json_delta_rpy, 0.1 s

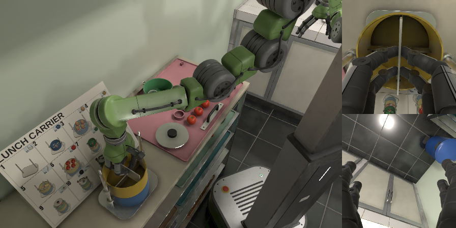R 408 -398 202, 0 0 -100, 42 91 0, 126, tips 18 -74 147, 18 74 147, -18 74 147, -18 -74 147. L 38 680 148, 1 -2 -100, -57 82 -2, 0, tips 18 7 146, 18 -6 146, -18 -6 146, -18 7 146. Base. Camera -436 709 859, 65 -26 -72, -37 -93 0

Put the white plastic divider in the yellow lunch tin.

{"left": {"position": {"x": -0.5, "y": 0.2, "z": -2.8}, "rotation": {"roll": 0.1, "pitch": 0.0, "yaw": 0.0}}}
